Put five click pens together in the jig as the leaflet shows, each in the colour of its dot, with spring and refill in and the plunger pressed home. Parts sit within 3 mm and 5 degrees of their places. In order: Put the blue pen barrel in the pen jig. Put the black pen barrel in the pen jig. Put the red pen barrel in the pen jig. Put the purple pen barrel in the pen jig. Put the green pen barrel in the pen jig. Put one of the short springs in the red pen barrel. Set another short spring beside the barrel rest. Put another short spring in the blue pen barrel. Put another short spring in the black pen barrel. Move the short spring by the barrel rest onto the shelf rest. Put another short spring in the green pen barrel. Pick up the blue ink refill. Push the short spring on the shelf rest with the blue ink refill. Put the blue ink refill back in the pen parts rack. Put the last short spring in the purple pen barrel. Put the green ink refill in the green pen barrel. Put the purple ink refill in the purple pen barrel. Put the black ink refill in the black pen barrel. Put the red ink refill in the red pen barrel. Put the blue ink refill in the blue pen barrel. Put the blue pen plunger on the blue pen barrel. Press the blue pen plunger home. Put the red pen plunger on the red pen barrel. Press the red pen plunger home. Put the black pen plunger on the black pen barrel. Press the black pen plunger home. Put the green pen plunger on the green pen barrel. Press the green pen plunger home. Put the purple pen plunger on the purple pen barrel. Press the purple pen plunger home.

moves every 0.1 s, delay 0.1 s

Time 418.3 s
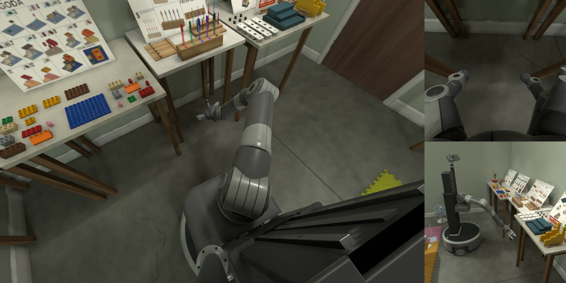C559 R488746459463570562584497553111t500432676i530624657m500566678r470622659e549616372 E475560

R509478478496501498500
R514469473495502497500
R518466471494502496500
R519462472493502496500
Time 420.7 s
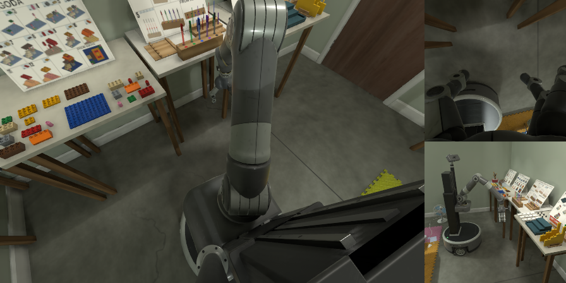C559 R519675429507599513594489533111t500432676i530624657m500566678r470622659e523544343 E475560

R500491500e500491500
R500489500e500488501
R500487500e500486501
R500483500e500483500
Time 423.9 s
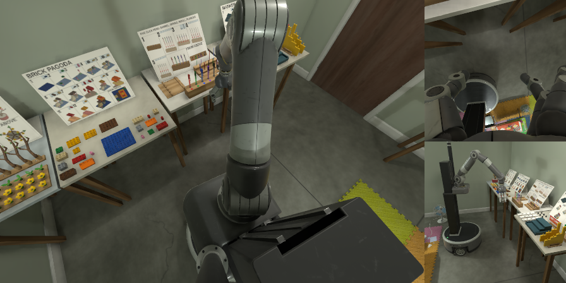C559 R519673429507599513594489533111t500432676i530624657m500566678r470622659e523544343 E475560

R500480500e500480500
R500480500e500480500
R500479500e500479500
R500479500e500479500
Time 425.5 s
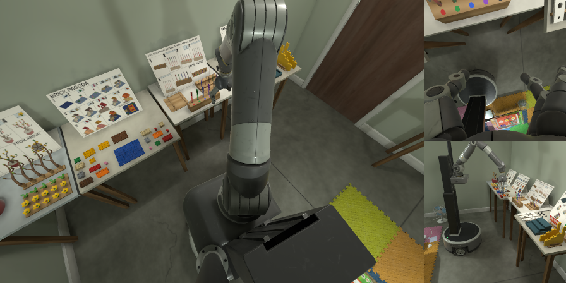C559 R519675429507599513594489533111t500432676i530624657m500566678r470622659e523544344 E475560

hold
hold
B505500500
B517500500
B531500500
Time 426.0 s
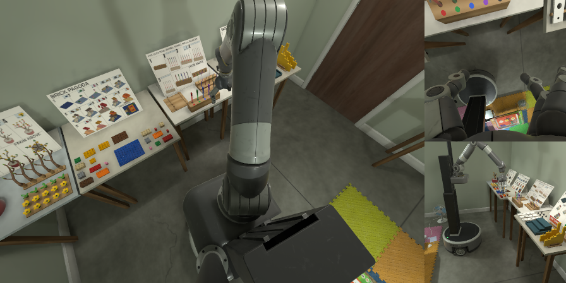C559 R519675429507599513594489533111t500432676i530624657m500566678r470622659e523544344 E475560

B542500500
R499501501 B551500500
B558500500
B560500499
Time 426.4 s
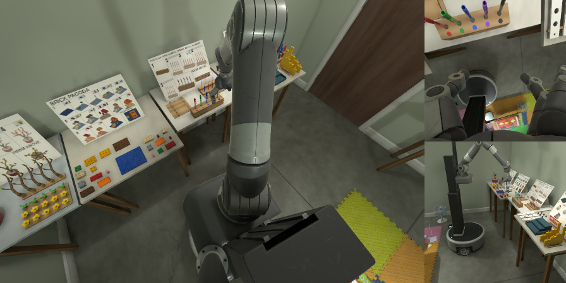C559 R519675429507599513594489533111t500432676i530624657m500566678r470622659e523544344 E475560

B559500499
B555500500
B548500500
B537500500
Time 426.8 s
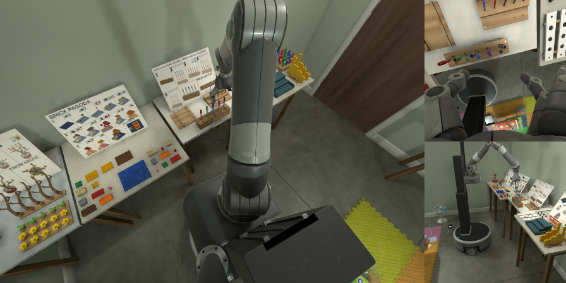C559 R519675429507599513594489533111t500432676i530624657m500566678r470622659e523544343 E475560

B524500500
B511500500
hold
hold
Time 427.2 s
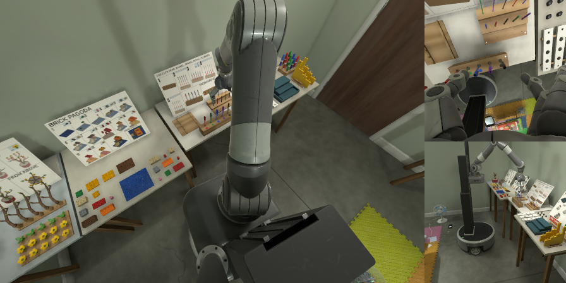C559 R519675429507599512594489533111t500432676i530624657m500566678r470622659e523544343 E475560

hold
hold
hold
hold
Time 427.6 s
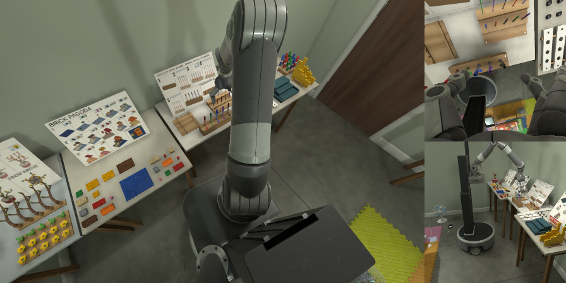C559 R519675429507599513594489533111t500432676i530624657m500566678r470622659e523544343 E475560

hold
hold
hold
R488497493501499501500
R475494486502497502500
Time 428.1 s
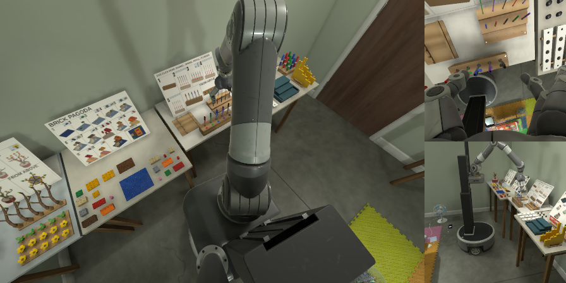C559 R519675429507599513594489534111t500432676i530624657m500566678r470622659e523544343 E475560

R467491481503496502500
R464491478504497503500
R462492477504496503500
R461493476503496503500
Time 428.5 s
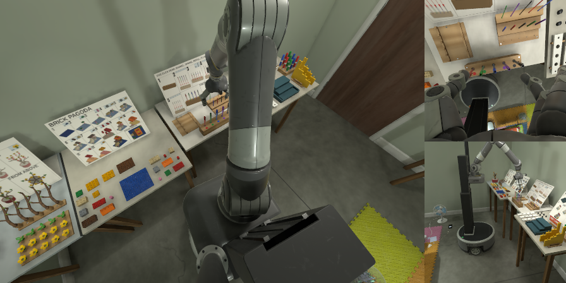C559 R504671420502598518592491538111t500432676i530624657m500566678r470622659e519538336 E475560

R459495476503496503500
R459497476504496504500
R459499476504496504500
R459500477504495503500
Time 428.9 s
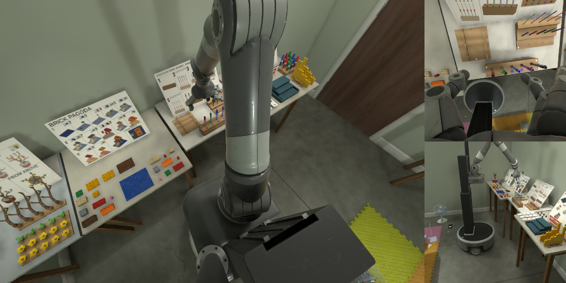C559 R486669410496597524590493543111t500432676i530624657m500566678r470622659e514533328 E475560

R459500478503495503500
R459500477503495504500
R460501477504496504500e491496490
R460503477504496504500
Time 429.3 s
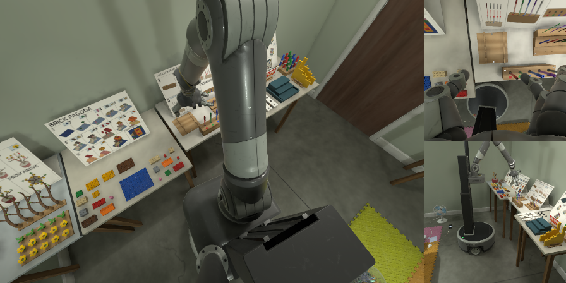C559 R470669401490595528587494549111t500432676i530624657m500566678r470622659e509530322 E475560

R459503478504495504500
R458502478504495504500
R460501478505495504500
R464500477504496503500
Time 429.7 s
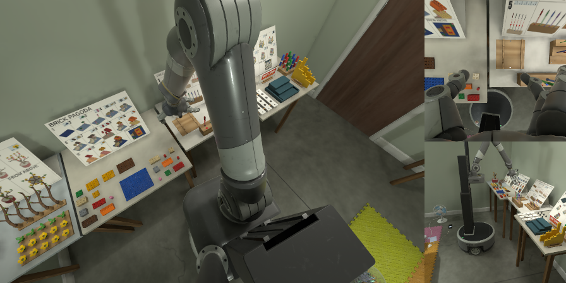C559 R449670391482592534584496555111t500432676i530624657m500566678r470622659e502530318 E475560

R468500479503496503500
R471500483503497503500
R477501486503497502500
R481501488502497502500
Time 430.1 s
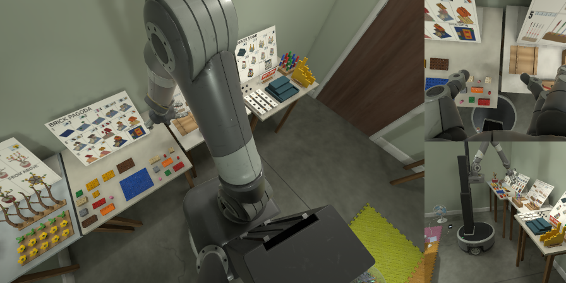C559 R435670382476590538581496559111t500432676i530624657m500566678r470622659e493530311 E475560

R489501493
hold
hold
hold
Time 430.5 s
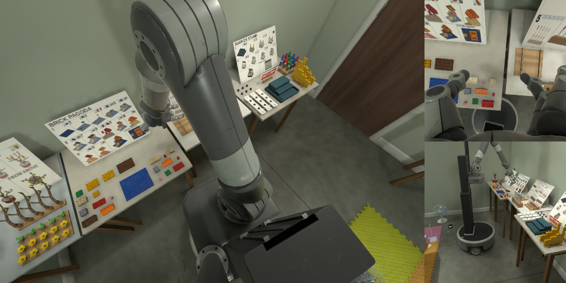C559 R431671380475589538580497560111t500432676i530624657m500566678r470622659e490530309 E475560

R500500500501500500500
hold
R500500500500500500500
hold
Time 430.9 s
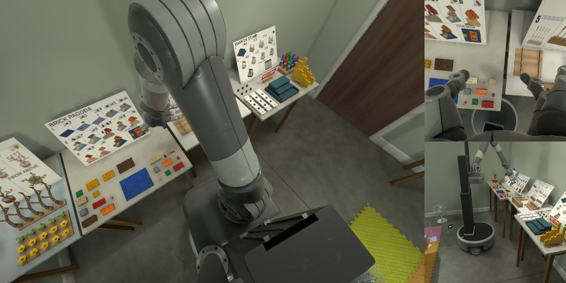C559 R431671380475589539580496560111t500432676i530624657m500566678r470622659e490530309 E475560

hold
hold
B494500500
B482500500
